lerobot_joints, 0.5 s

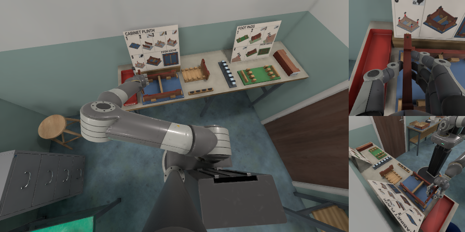R joints -85 67 -52 105 133 10 15, 636 389 140, 72 7 -69, 12 -99 2, 12, tips 0 -19 175, 30 16 178, 0 16 178, -30 16 178. Torso joints 880. Base. Camera -3 154 903, 37 -2 -93, -6 -100 0
{"j1.pos": -84.6, "j2.pos": 67.0, "j3.pos": -52.2, "j4.pos": 104.6, "j5.pos": 132.8, "j6.pos": 10.2, "j7.pos": 15.0, "grip.pos": 8, "thumb_x.pos": 0.0, "thumb_y.pos": -19.1, "thumb_z.pos": 175.2, "index_x.pos": 30.3, "index_y.pos": 16.0, "index_z.pos": 178.0, "middle_x.pos": 0.0, "middle_y.pos": 16.1, "middle_z.pos": 177.7, "ring_x.pos": -30.3, "ring_y.pos": 16.0, "ring_z.pos": 177.8, "t1.pos": 879.8, "forward.pos": 0.0, "left.pos": 0.0, "turn_left.pos": 0.0}

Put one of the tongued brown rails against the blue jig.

{"j1.pos": -85.0, "j2.pos": 69.8, "j3.pos": -52.5, "j4.pos": 103.9, "j5.pos": 133.8, "j6.pos": 11.1, "j7.pos": 15.6, "grip.pos": 0, "thumb_x.pos": 0.0, "thumb_y.pos": 4.9, "thumb_z.pos": 164.2, "index_x.pos": 30.3, "index_y.pos": 1.8, "index_z.pos": 172.6, "middle_x.pos": 0.0, "middle_y.pos": 3.6, "middle_z.pos": 172.4, "ring_x.pos": -30.3, "ring_y.pos": 2.1, "ring_z.pos": 172.2, "t1.pos": 879.9, "forward.pos": -0.2, "left.pos": 0.0, "turn_left.pos": 0.0}
